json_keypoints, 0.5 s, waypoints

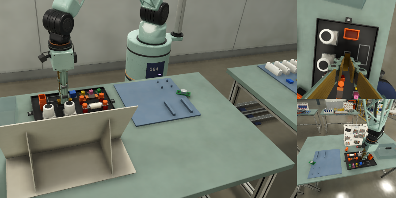R 547 -640 854, 0 0 -100, -100 0 0, 17. Base. Camera 1671 -789 1617, -74 37 -56, 38 92 10
{"arm": {"points": [547.1, -640.2, 973.6, 565.9, -640.1, 853.7, 529.0, -640.2, 853.6]}, "base": [0.0, 0.0, 0.000]}

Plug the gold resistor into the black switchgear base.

{"arm": {"points": [548.0, -641.3, 953.1, 557.9, -640.8, 833.1, 537.9, -640.8, 833.1]}, "base": [0.0, -0.1, 0.000]}
